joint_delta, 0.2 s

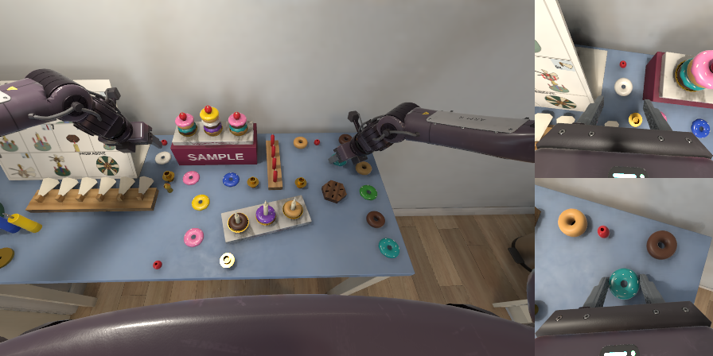R joints 88 47 -120 80 -34 -2 -78, 618 -271 16, 39 16 -91, 38 -92 0, 56. L joints 104 59 -120 92 -50 -8 -56, 602 345 122, 43 1 -90, 2 -100 0, 70. Torso joints 758. Base. Head -2 56. Camera 128 -2 637, 55 -2 -83, -4 -100 0

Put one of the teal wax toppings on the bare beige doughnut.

R514509504515486498503497 B500500500
